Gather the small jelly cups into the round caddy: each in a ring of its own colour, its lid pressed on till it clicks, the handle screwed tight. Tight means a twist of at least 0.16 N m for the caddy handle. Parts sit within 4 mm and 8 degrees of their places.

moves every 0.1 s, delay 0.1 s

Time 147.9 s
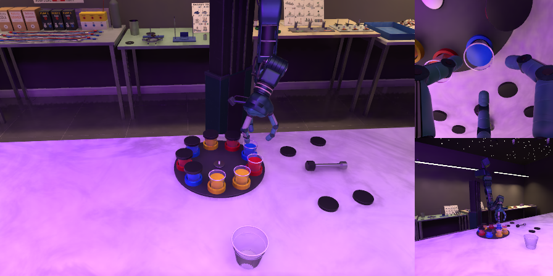C533 R548641477500600500571500571071t500456652i538522653m462522652e563614548

R548496513500486500500
R549500513500485499500
R547506512501485499500
R543513511501485499500
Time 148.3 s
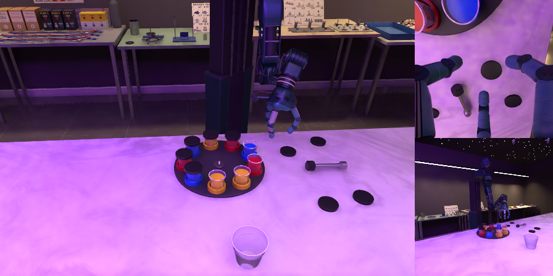C533 R567640482500600500556500583071t500456652i538522653m462522652e566615552

R531523508500489499500
R518530505500494499500
R508527502
R502519500
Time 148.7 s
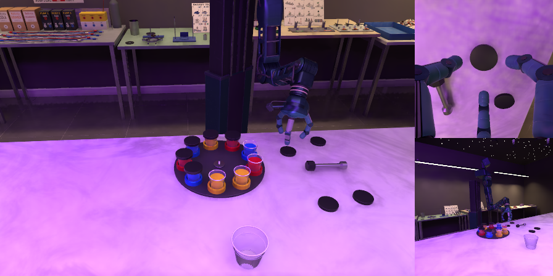C533 R578650485500600501544500590071t500456652i538522653m462522652e567616559

R499511500
hold
R500500500
hold
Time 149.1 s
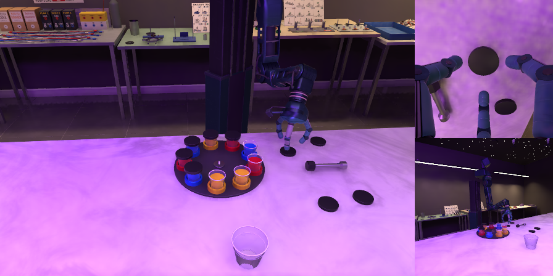C533 R578654485500600500544500590072t500456652i538522653m462522652e566616560

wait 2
R500507500t500501500i499500500
R500514499
R499518500
R499519500
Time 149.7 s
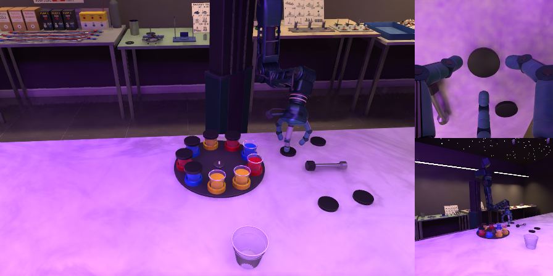C533 R578658485500600500544500590071t500457652i538522653m462522652e566616561

R500516500
R500511500
R500506500
hold
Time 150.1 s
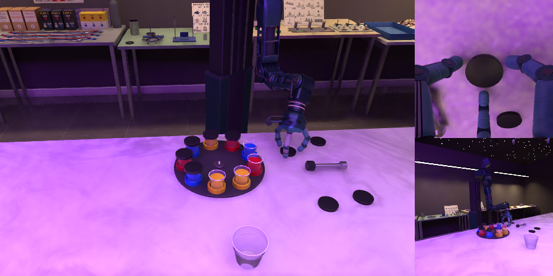C533 R578664485500600500544500590071t500457652i538522652m462522652e566616562

hold
Rt500504500i496498500m504498500
R500500500
Rt500505500m504498500
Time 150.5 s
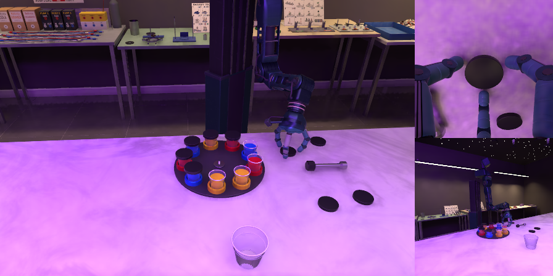C533 R578664485500600501544499590068t500459652i537521652m463521652e566616562

Rt500505500i496498500m504498500
Ri496498500m504498500
Rt500504500i496498500m504498500
Rt500504500i496498500m504498500
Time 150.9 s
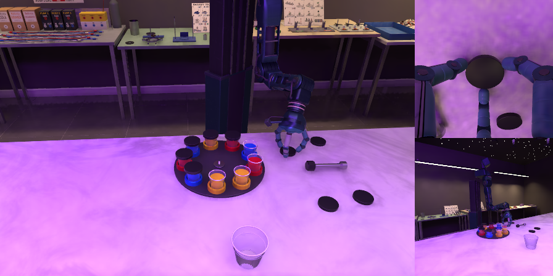C533 R578664485500600500544500590057t500465652i533519653m468518653e566616562

Rt500501500i498499500m502499500
Rt500502499i496498499m504498499
hold
R500496500
R500489500
R501478499
R500468500
